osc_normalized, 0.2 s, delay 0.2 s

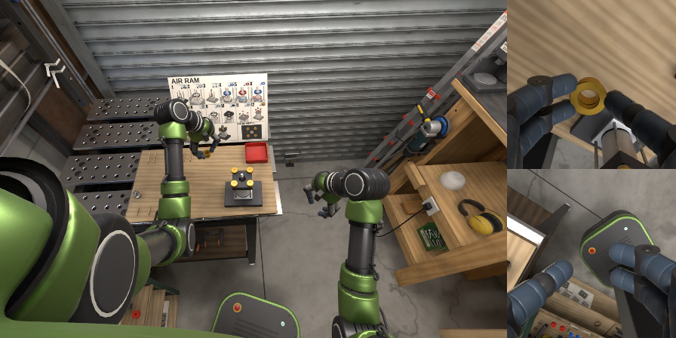R 459 -81 188, 0 0 -100, -50 -86 0, 29, tips 0 -24 145, 12 22 146, -12 22 147. L 566 345 173, 0 1 -100, 75 -66 0, 21, tips 0 19 145, 12 -20 147, -12 -19 146. Base. Camera 102 22 859, 53 16 -83, 29 -96 0

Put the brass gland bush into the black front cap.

[0.000, 0.000, 0.000, 0.000, 0.000, 0.000, 0.54, 0.000, 0.000, 0.000, 0.000, 0.000, 0.000, 0.000, 0.000, 0.000, -0.084, -0.253, 0.058, 0.007, 0.008, -0.216, 0.90, 0.000, 0.000, 0.000, 0.000, 0.000, 0.000, 0.000, 0.000, 0.000, 0.000, 0.000, 0.000]
